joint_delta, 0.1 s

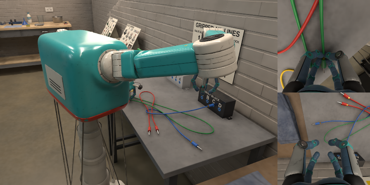R joints 79 103 -71 124 108 -86 14, 334 -415 249, 0 0 -100, 91 42 0, 37, tips 0 -25 124, 25 0 123, 0 25 123, -25 0 123. L joints 65 31 -82 114 67 -86 155, 318 83 11, -1 4 -100, -52 -86 -3, 10, tips 0 9 120, 9 0 120, 0 -15 122, -14 0 122. Torso joints 527. Base. Camera -374 -835 614, 58 69 -44, 77 -64 0

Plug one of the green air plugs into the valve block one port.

Rt500500500i500500500m500500500r500500500 L499500500500500501500490t500475480i466500468m500542462r541500463 B500500500
